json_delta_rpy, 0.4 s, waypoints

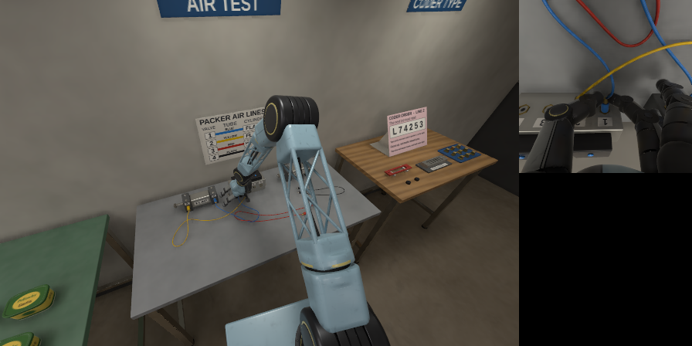R 827 92 50, 35 10 -93, -14 99 5, 4, tips 0 -15 175, 30 94 176, 0 13 177, -30 95 176. Base. Camera 21 181 915, 73 -19 -65, -26 -97 0

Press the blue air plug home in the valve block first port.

{"arm": {"position": {"x": 1.0, "y": 0.8, "z": 0.8}, "rotation": {"roll": 0.2, "pitch": -0.6, "yaw": 0.0}, "grip": 0.00, "thumb": {"thumb_x": 0.0, "thumb_y": 21.6, "thumb_z": -9.9}, "middle": {"middle_x": 0.0, "middle_y": -32.1, "middle_z": -17.0}, "ring": {"ring_x": 0.0, "ring_y": 0.1, "ring_z": -0.1}}}
